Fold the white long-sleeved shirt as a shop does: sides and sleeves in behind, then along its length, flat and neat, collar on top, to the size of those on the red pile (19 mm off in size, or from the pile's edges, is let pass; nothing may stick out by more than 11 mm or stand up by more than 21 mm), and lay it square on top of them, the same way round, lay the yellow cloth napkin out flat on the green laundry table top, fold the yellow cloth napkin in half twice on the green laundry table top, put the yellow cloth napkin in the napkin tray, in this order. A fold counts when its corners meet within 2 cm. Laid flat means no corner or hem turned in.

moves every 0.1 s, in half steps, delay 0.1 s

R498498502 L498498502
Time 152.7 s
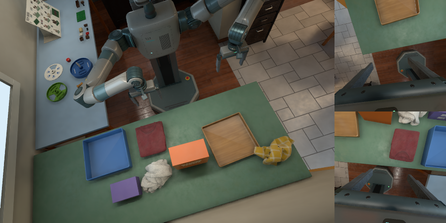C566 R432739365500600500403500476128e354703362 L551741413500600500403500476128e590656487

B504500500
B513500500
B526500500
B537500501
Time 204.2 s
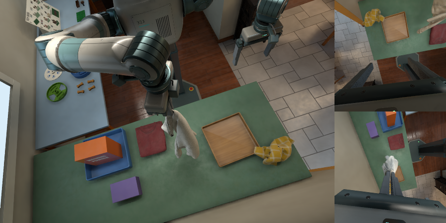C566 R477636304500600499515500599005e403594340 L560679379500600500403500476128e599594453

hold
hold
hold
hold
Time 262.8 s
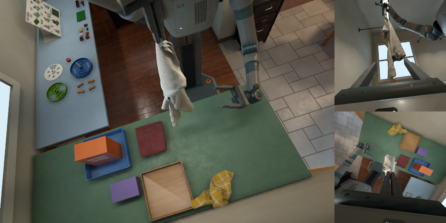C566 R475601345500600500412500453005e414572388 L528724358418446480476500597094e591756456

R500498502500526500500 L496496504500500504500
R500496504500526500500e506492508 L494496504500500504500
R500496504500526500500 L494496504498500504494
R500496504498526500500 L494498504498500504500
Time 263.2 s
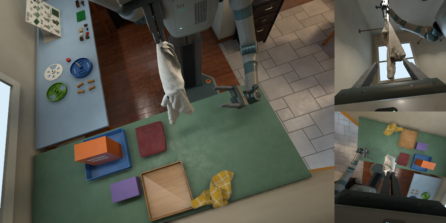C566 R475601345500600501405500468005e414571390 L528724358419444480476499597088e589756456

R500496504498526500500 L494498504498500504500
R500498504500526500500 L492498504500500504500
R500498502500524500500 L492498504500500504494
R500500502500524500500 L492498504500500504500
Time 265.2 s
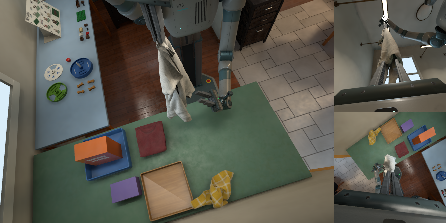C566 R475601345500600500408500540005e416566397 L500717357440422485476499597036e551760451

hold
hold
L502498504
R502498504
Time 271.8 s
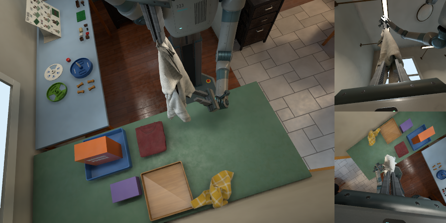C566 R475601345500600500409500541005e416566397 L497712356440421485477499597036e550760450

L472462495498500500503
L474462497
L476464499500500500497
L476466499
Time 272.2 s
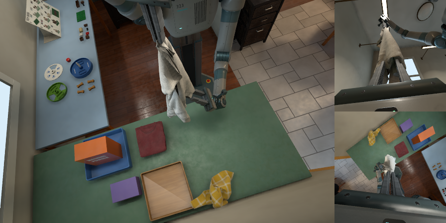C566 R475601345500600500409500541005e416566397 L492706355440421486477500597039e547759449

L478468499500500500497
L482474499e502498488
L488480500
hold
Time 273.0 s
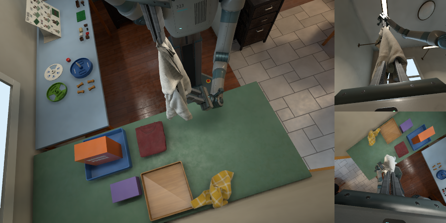C566 R475601345500600500409500541005e416566397 L487700354440421485477500597033e545759447

hold
hold
L502498502500500500496
hold
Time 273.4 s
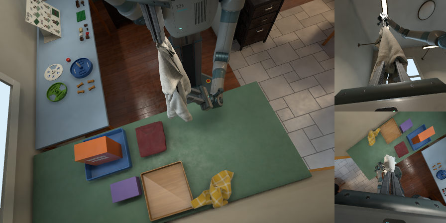C566 R475601345500600500409500541005e416566397 L487700354440421485477500597037e545759447

hold
hold
hold
hold
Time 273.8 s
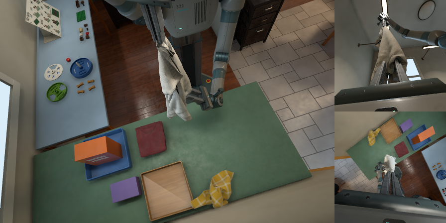C566 R475601345500600500409500541005e416566397 L487700354440421485477500597033e545759447

hold
L502498504500500500490
L502498504500500500490
L502498504500500500490
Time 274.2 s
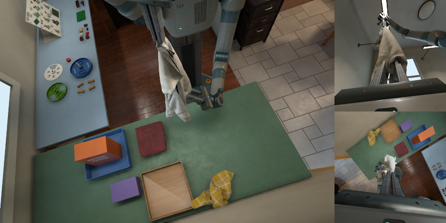C566 R475601345500600500409500541005e416566397 L487700354440421485477500597023e545759447

L502498504500500500490
L502498504500500500494
L502498502500500500504
hold
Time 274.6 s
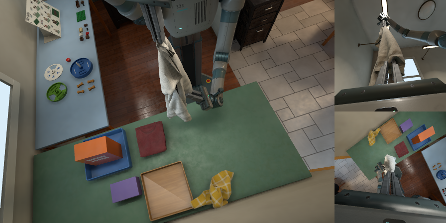C566 R475601345500600500409500541005e416566397 L487700354440421485477500597017e545759447

hold
L502498504498500500492
L502498504498500500492
L502498504500500500495
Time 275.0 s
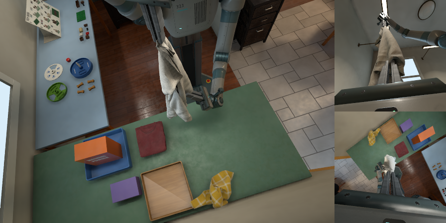C566 R475601345500600500409500541005e416566397 L487700354440421485477500597008e545759447

hold
hold
hold
hold
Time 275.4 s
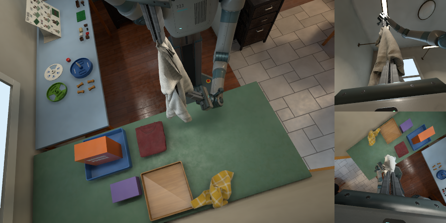C566 R475601345500600500409500541005e416566397 L487700354440421485477500597003e545759447

hold
hold
hold
hold
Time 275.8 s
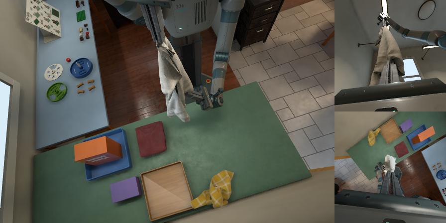C566 R475601345500600500409500541005e416566397 L487700354440422485477500597003e545759447

hold
hold
hold
hold
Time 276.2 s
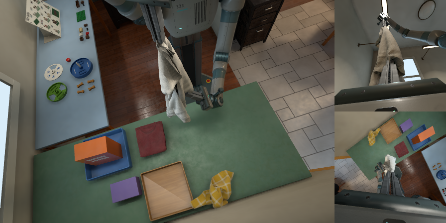C566 R475601345500600500409500541005e416566397 L487700354440422485477500597003e545759447

hold
hold
hold
hold
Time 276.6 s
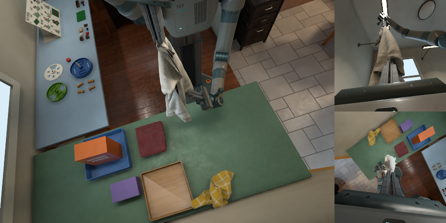C566 R475601345500600500409500541005e416566397 L487700354440422485477500597003e545759447

hold
hold
R498500502 L506496504500500496500e518500497
R492504502 L512494504502500492500
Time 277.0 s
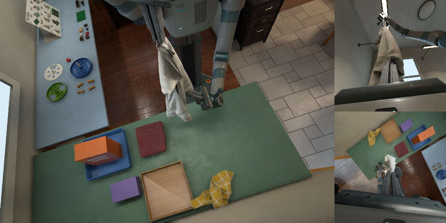C566 R475601345500600500409500541005e416566397 L487700354440422485477500597003e545759447

R480514499 L520492507503500482500
R468522497 L528490507505500476500
R462528497e462514499 L534490507507500470500
R458530496 L536490507507500466500
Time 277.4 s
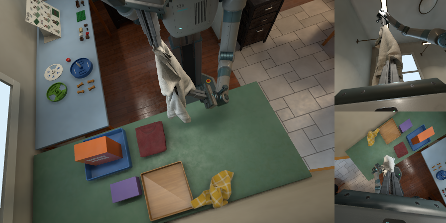C566 R471604344500600500409500541005e413567397 L491699355432429483477500597003e553760448

R458532496e454524488 L536490509507500464500
R460534496e449532478 L536490511507500464500
R462536497500502500500 L534492511509500466500e625472489
R462538495 L532490509509500466500
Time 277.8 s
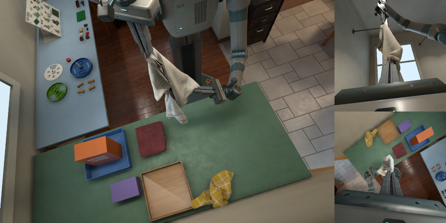C566 R464610343500600500409500541005e404571396 L496697356418446480477500597003e573758447

R464538497 L530490509507500466500
R466538497 L532490509507500464500
R468538499 L530490509507500464500
R468540499 L528490509507500464500
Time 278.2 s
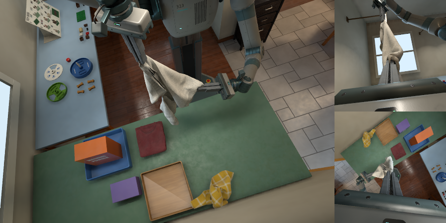C566 R457617341500600500409500542005e396575394 L502696357409465478476500597003e594751444

R470542499502500498500 L526488509507500464500
R472544497502500494500 L526486507507500464500
R474546499502500492500 L526484505509500464500
R472546499502500490500e451550482 L526482505509500464500e592400457
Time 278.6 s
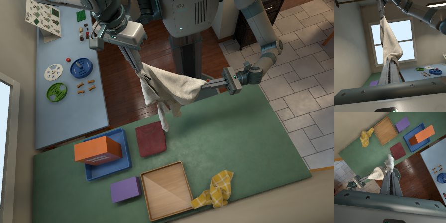C566 R452625340502600501409502542005e389580393 L506694358404487476476500597003e614738439

R474546501502500490500 L526478505507500466500
R472544501502500490500 L526478505507500464500
R474546503502500490500 L524480505507500464500
R476548503502500490500 L524480505509500464500
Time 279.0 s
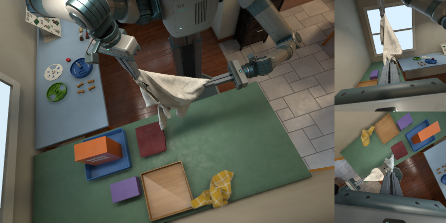C566 R447634340508600502409506542005e380588392 L510691358403509476476500597003e628721432

R476548501502500488500 L524480507509500464500
R476548497502500488500 L524478505509500464500
R480550497502500488500 L522478505507500464500
R482552499502500490500e468540501 L522478507507500464500
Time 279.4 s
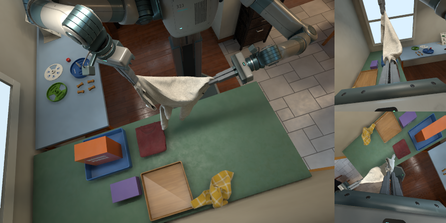C566 R443643339515599504410512542005e372597391 L514688358408530477475500597003e636705424

R484554501502500490500 L524478507507500464500e512410456
R486554503502500490500 L524476507509500464500
R490556504502500490500e468552493 L520478505509500464500
R494558504502500490500 L516480505509500464500
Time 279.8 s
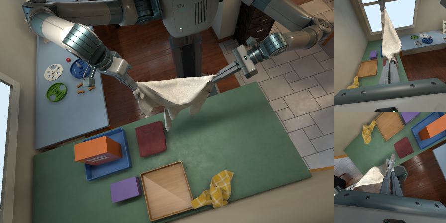C566 R440653339521598505411517542005e366604392 L518684359416550479475500597003e638690417

R498558504502500490500e472558489 L514482505507500464500
R502558506502500488500 L514482505507500464500
R504556506502500488500 L516484507507500464500
R504558506502500488500 L518484507509500464500
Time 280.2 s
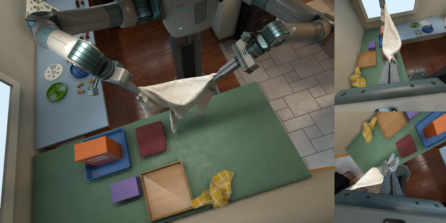C566 R440663339527596507412522542005e361614391 L520682359429568482475500597003e636676409

R506558506502500490500 L520486507509500464500
R506558504500500490500 L520486507509500464500
R508560506502500490500e486534501 L518488507507502464500
R510562508502500488500 L518486507507500464500
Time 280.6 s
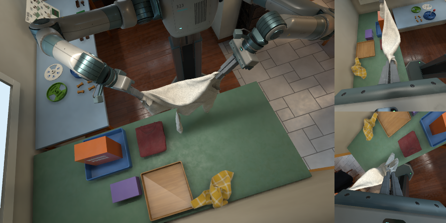C566 R441674339533594508414527543005e357621391 L523680360445582486475500597003e631663401

R512564508502500488500 L518486507507500464500
R514566507502500488500 L518486505509500464500
R516568507502500490500e492530496 L516486505509500464500
R516568507500500490500 L516488505509500464500
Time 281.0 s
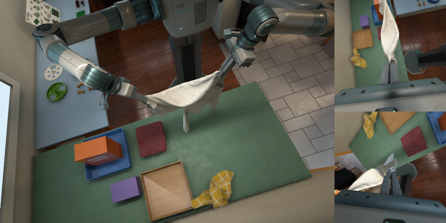C566 R442686340539591510416532543005e354628392 L526678360464593491476500597003e624651395

R516566507500500490500 L516488505507500464500
R516566505502500490500 L518488507507500464500e453428480
R516562503502500488500e496540490 L516488505507500466500e454414488
R516558503502500490500 L514488505507500468500e456410494
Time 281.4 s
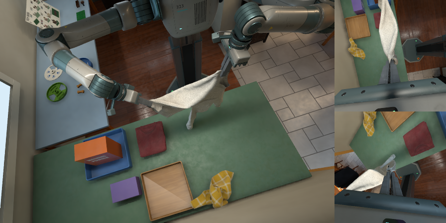C566 R445698340545589511417536543005e353634391 L529676360484599496476500597003e616640390

R512548504500502492500 L510490504505500474500e462428497
R510534506 L508494504503500482500e472450499
R508518506500500496500 L508496504502500490500
R506506506500500498500
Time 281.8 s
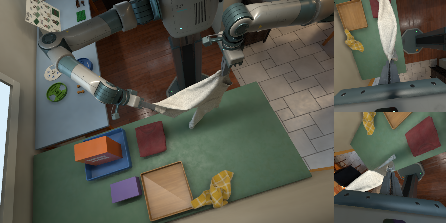C566 R447706340549587512419539544005e352639390 L530675360499600499476501597003e609627390

hold
L502498502
hold
hold
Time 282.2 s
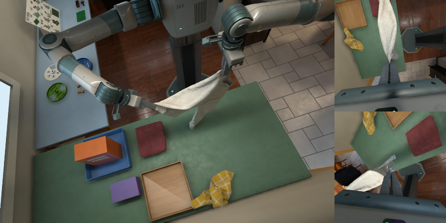C566 R447707341549586512420540544005e352639391 L530675360500600500476500597003e609625390

hold
hold
hold
hold
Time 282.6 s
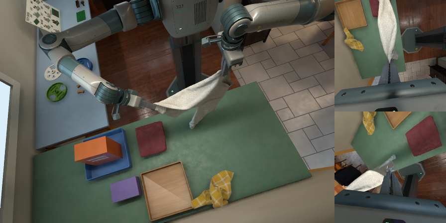C566 R447707341549586512420540544005e352639391 L530675360500600500476500597003e608625389

hold
L502498504
hold
hold
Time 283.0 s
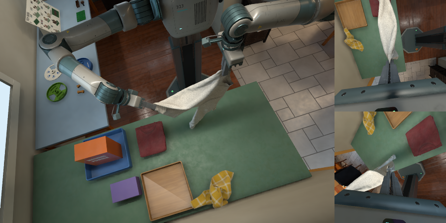C566 R447707341549586512420540544005e352639391 L530675360500600500476500597003e608625390

hold
hold
hold
hold
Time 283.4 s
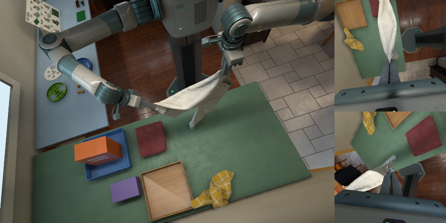C566 R447707341549586512420540544005e352639391 L530675360500600500476500597003e608625390

R502496502500500500525
R502498502
hold
R502498504
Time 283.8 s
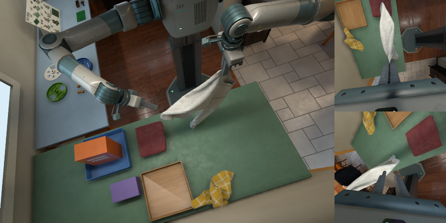C566 R447707341549586512420540544030e352639390 L530675360500600500476500597003e608625390

R502498504500500500530
hold
hold
hold
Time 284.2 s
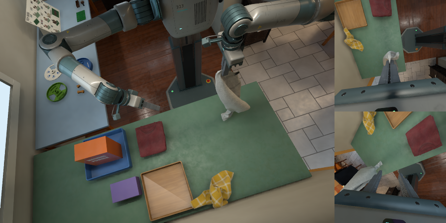C566 R447707341549586512420540544060e352639391 L530675360500600500476500597003e608625390

hold
hold
hold
hold
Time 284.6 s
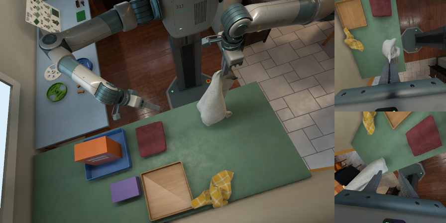C566 R447707341549586512420540544060e352640391 L530675360500600500476500597003e608625390

hold
hold
hold
hold
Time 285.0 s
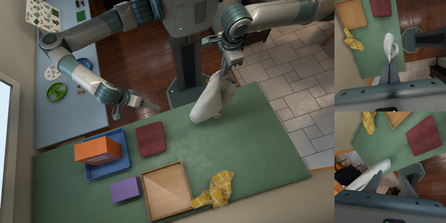C566 R447707341549586512420540544060e352640391 L530675360500600500476500597003e608625390

hold
R506494504500500498500
R514492507502502496500
R524488507504504492500
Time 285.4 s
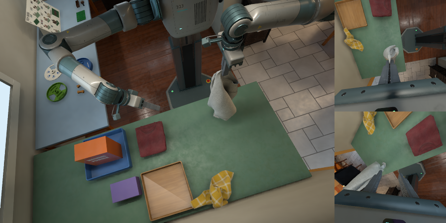C566 R447707341550586512420540544060e352640391 L530675360500600500476500597003e608625390

R534482509506506488500
R542476510509508482500
R550470512511510478500
R556466512513512474500
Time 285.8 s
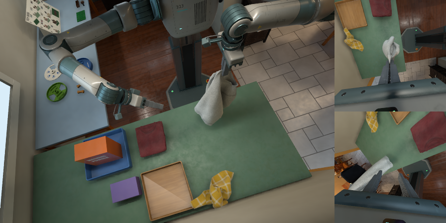C566 R453704342557581514425544549060e352640390 L530675360500600500476500597003e608625390

R564458512515514471500
R568450511519518469500
R570442507523520467500
R572434503525522463500
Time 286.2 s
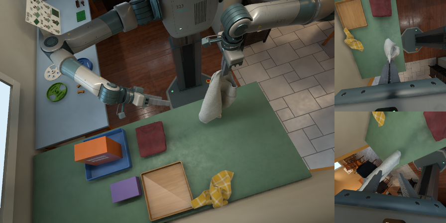C566 R464697343571569515438550560060e352642389 L530675360500600500476500597003e608625390

R572428499527524461500
R570420493532526459500
R567414485536530457500
R561412474540532455500
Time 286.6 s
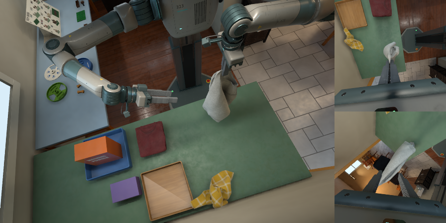C566 R476685342587548514460550577060e353644388 L530675360500600500476500597003e608625390

R553410466542534456500
R544410456546536456500
R534412445552538456500
R522420435556540458500
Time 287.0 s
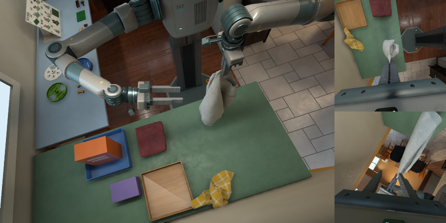C566 R485669336598522504489534593060e353648387 L530675360500600500476500597003e608625389

R513430426560542458500
R503442420564542460500
R491458416567542463500
R483476411571542465500
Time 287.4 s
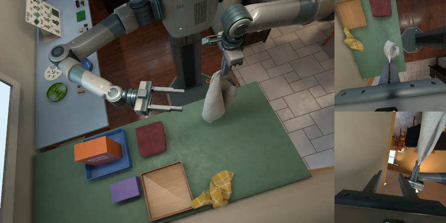C566 R487658322599500483517497599060e353653386 L530675360500600500476500597003e608625390

R475496411575540467500
R471516415577540471500
R467536423579538473500
R466554435583536475500
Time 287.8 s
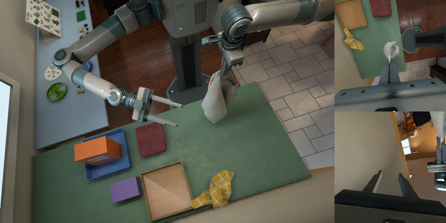C566 R483658306591495459533450580060e354658386 L530675360500600500476500597003e608625390

R466570449585532477500e502528500
R467580463585528479500e502526500
R471586481587524481500e504528500
R476586495587522481500
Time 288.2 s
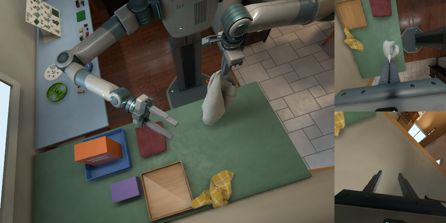C566 R477670297582509443535414537060e353663386 L530675360500600500476500597003e608625390

R482580511587518481500e502524500
R487572526585516481500e502524500
R493564538583512481500e502524500
R498552550581508481500e504520500
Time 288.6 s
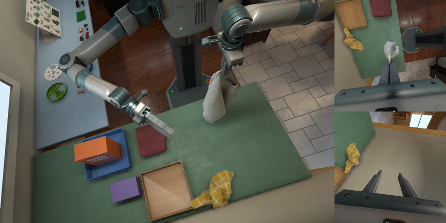C566 R473684298578530445525405485060e353667387 L530675360500600500476500597003e608625390

R502544560579506481500e504520500
R505534570577502483500
R509526578573498485500e502520500
R511516582571496485500
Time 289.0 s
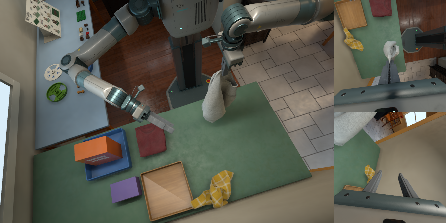C566 R473692308580544460514420441060e353670388 L530675360500600500476500597003e608625389

R511506586567494485500e504522500
R511496586563492486500
R509490586559490486500e504520502
R509482584552488488500
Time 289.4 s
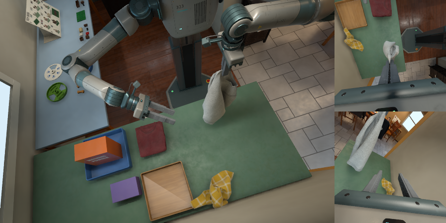C566 R474694322586548481510449415060e352673390 L530675360500600500476500597003e608625390

R507478580548486488500
R505474576544486488500e504518500
R501470568540486490500
R500470564536488491500
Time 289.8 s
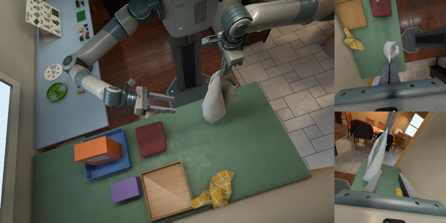C566 R475690336590544502514475404060e352674391 L530675360500600500476500597003e608625389

R498470556530488491500e504514498
R498472550526488493500
R498474542522490493500
R499478536518492495500
